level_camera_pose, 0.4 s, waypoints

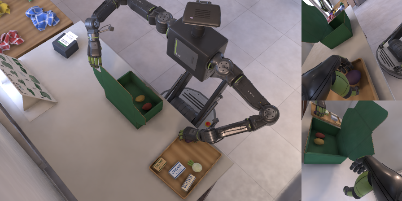R -279 1553 1155, 0 100 -8, 10 -8 -99, 51, tips 15 14 124, 21 80 125, 4 80 125, -13 81 122, -28 82 110. L 237 1701 743, 0 100 0, 84 0 -55, 52, tips 15 -13 124, 21 -80 126, 4 -81 126, -13 -81 122, -27 -83 109. Base. Camera 2506, 1 87 50, 100 -1 0
R430888539500600492510492401051t500500500i500500500m500500500r500500500l500500500 L559925436500600500584500445052t500500500i500500500m500500500r500500500l500500500 B500500500

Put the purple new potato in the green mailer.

Rm500499500 L559925436500600500584500445042t500495500i500505500m500506500r500505500l500504500
